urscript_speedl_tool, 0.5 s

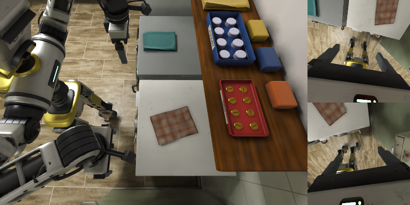R -135 482 24, 0 100 0, 0 0 -100, 110. L -101 410 385, 0 100 0, 0 0 -100, 110. Camera 1701, 1 93 37, 100 -1 0

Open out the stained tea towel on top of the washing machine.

speedl(in_tool([0.000, 0.000, 0.000, 0.00, 0.00, 0.00]), a=5) # right
rq_move(0) # right
speedl(in_tool([0.078, 0.097, 0.150, 0.01, 0.06, -0.13]), a=5) # left
rq_move(93) # left
